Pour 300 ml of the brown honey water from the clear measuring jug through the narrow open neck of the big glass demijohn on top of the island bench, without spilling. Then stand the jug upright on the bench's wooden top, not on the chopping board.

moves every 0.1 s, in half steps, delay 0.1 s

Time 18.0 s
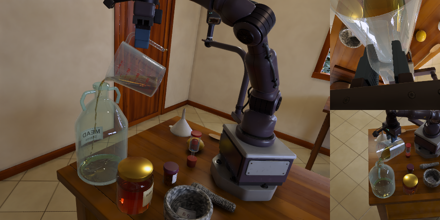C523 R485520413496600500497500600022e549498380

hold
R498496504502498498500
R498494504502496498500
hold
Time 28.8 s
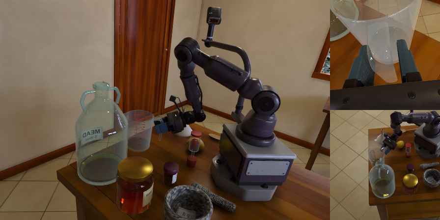C523 R500607459407535492491500600045e521523441

hold
R500496500500500498500
R500488500500500496500
R500472500501500492500
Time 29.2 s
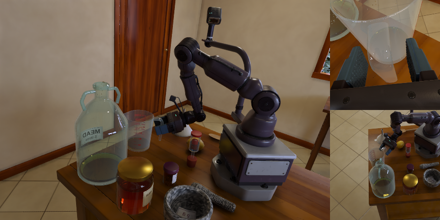C523 R500607459407535492491500600057e521522441

R500454500501500490500
R500434500500500484500
R500418500502500480512
R492412499504500479500
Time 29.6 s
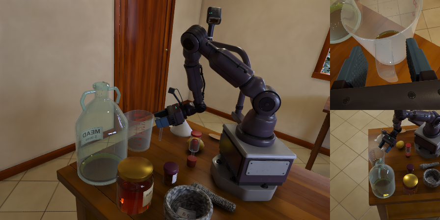C523 R500597459410543492491500600057e526509434

R480410498502500482515
R473412497502500484500
R470414498502500486509
R472426499501500490500
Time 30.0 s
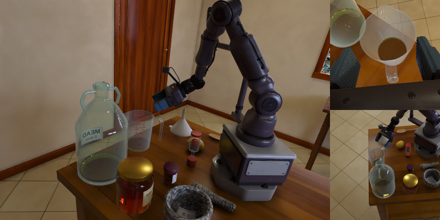C523 R496578459417556492491500600082e546488422

R478438501501500492500
R484456500501500494500
R488472499
R494488499
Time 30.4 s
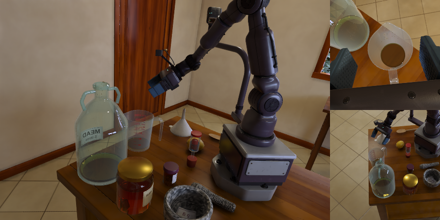C523 R491565459421561493491500600091e560481419

hold
R500500500
hold
hold
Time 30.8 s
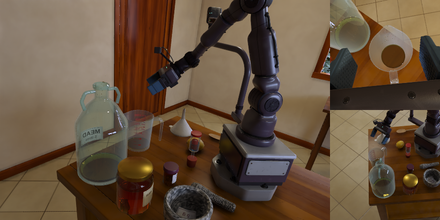C523 R491563458421561493491500600091e562481419

hold
hold
hold
hold
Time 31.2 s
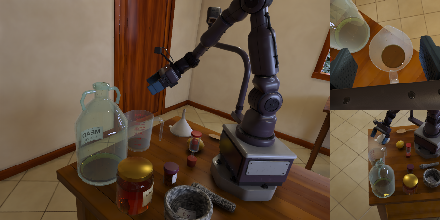C523 R491563458421561493491500600091e561481419

hold
hold
hold
hold
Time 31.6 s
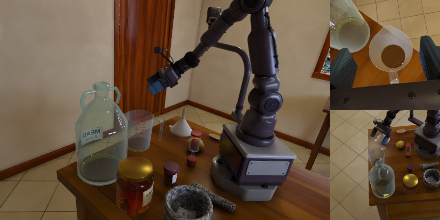C523 R491563458421561493491500600091e561481419

hold
hold
hold
hold
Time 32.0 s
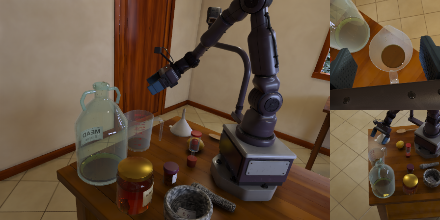C523 R491563458421561493491500600091e561481419

done
